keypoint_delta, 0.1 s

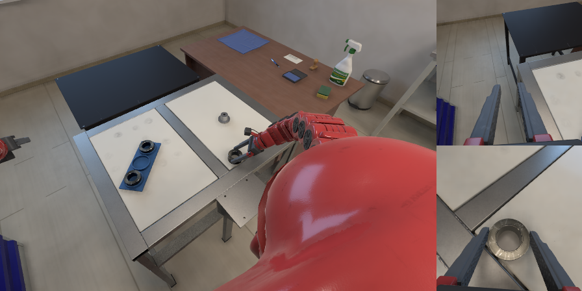R 77 765 577, -64 76 14, 21 0 98, 66. L -638 523 442, -35 62 70, 88 -3 47, 27. Camera 796, 0 77 64, 100 0 0

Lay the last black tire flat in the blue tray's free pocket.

R496477502501499510497499491 L500500500
